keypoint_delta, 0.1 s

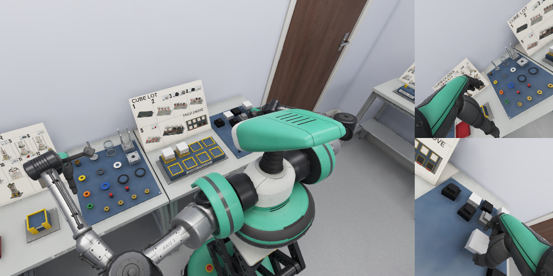R 330 955 1052, 0 100 0, -42 0 91, 39, tips 15 10 124, 15 83 125, 6 44 74, -10 40 66, -22 39 59. L -408 684 449, 0 100 -1, 50 -1 -86, 96, tips 15 12 123, 21 -106 124, 4 -106 125, -13 -107 122, -28 -104 102. Base. Camera 1017, 4 72 69, 100 -6 0

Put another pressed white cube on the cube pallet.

R501515500498499505502499497t500500500i500500500m500500500r500500500l501499500 L500500500 B500500500
